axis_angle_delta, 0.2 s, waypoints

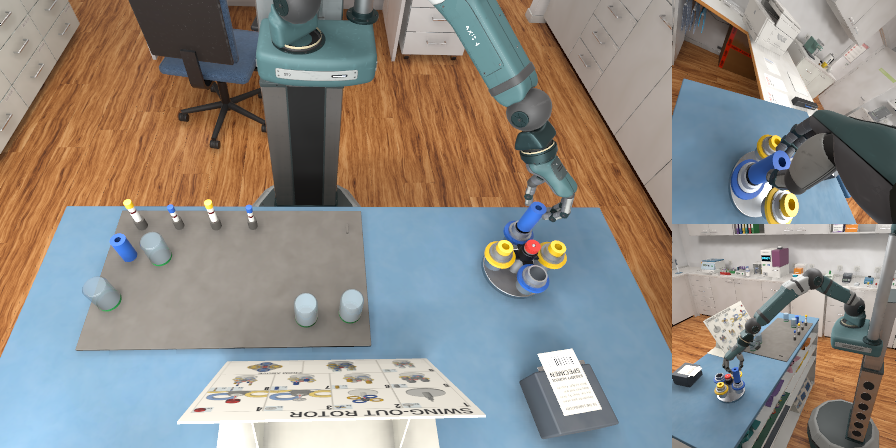R 528 534 183, 1 1 -100, 68 73 1, 27, tips 14 26 124, 21 66 125, 4 68 125. Base. Camera 1039 51 862, -56 5 -83, 2 100 4

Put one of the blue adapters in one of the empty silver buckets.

position: 0.0 -0.1 -0.5; gripper: 1.2; thumb: 0.0 0.9 -0.2; index: 0.0 -0.6 -0.2; middle: 0.0 -0.3 -0.2
base: 0.0 0.0 0.0
